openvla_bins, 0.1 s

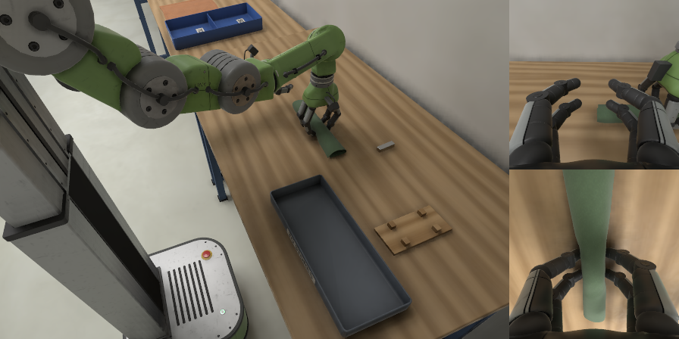R 185 -127 949, 7 68 73, -95 28 -16, 29, tips 19 -23 147, 18 22 147, -18 22 147, -18 -23 147. L 97 -281 973, 93 -10 35, 32 68 -66, 40, tips 18 28 147, 18 -28 147, -18 -28 147, -18 28 146. Base. Camera 1498, -8 -68 -73

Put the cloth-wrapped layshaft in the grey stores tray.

128 128 128 128 128 128 26 128 129 128 128 127 128 128 126 128 128 129 128 128 128 128 128 128 128 81 128 128 128 128 128 128 128 128 128 128 128 128 128 128 128
